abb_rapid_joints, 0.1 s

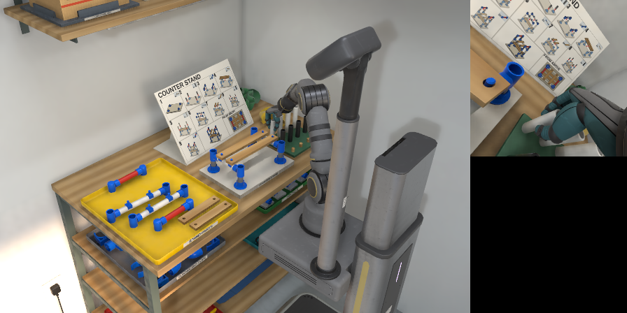R joints 29 28 -14 93 46 35 -64, 502 -282 79, 0 -1 -100, 99 -14 0, 15, tips 13 23 104, 17 51 106, 3 50 105. Torso joints 459. Base. Camera -541 1062 1097, 56 -60 -57, -73 -68 0
MoveAbsJ [28.6,28.4,-14.0,92.8,46.2,34.9,-64.2], vmax, fine, tool0;
g_MoveTo 15.3;
Set_thumb [13.1,22.8,104.2];
Set_index [17.4,51.2,105.6];
Set_middle [3.5,50.2,105.4];
Set_torso [459.1];
Set_base [0.0,0.0,0.0];

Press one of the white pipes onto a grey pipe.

g_MoveTo 13.7;
Set_thumb [13.1,23.8,104.2];
Set_index [17.4,50.2,105.6];
Set_middle [3.5,49.2,105.4];
Set_base [0.0,-0.1,0.0];
